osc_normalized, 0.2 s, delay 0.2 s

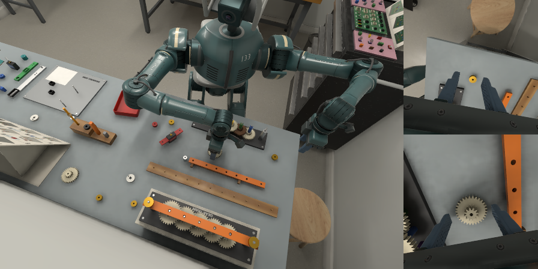R 417 -33 29, 0 0 -100, 96 -29 0, 77. L 430 285 133, 0 0 -100, 96 -29 0, 42. Base. Camera 791 -119 785, -50 3 -86, -3 100 5

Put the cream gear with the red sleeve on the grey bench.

[-0.068, 0.017, 0.195, 0.000, 0.000, 0.000, -0.40, 0.000, 0.000, 0.000, 0.000, 0.000, 0.000, 0.23, 0.000, 0.000, 0.000]
